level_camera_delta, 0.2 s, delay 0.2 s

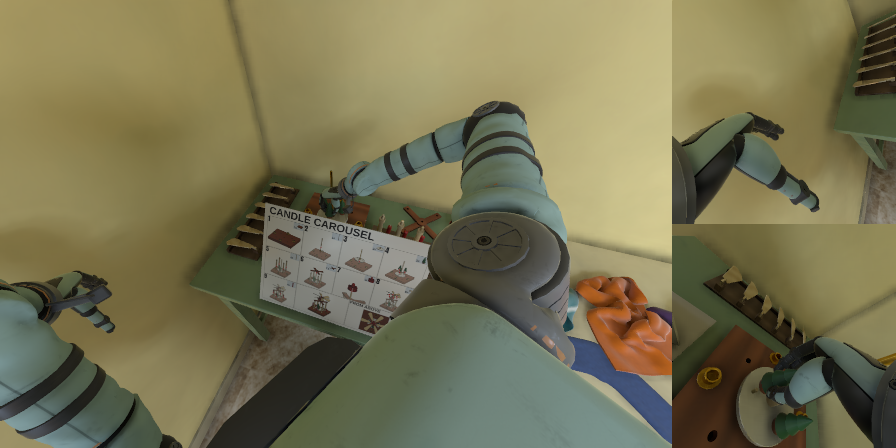R -7 554 516, -2 100 2, -84 -3 54, 17, tips 12 24 105, 20 54 105, 5 54 105. L -400 404 141, 0 100 0, 66 0 -75, 81, tips 13 10 103, 18 -89 104, 3 -90 105. Base. Head -41 49. Camera 668, 2 77 64, 100 -3 0

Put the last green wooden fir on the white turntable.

R498513499498500497485t500504499i500498499m500499500 L500500500500500500500 B500500500
